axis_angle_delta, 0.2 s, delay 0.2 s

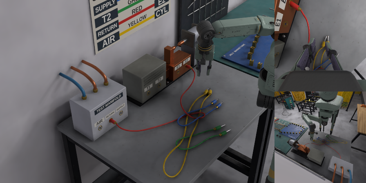R 608 -76 917, 8 -16 -98, -88 -48 0, 30. Base. Camera -281 1348 2048, 55 -58 -60, -75 -66 -4

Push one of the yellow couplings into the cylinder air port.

position: -2.8 2.6 -3.2; rotation: 0.03 0.02 -1.00 16.1
base: 0.0 0.0 0.0
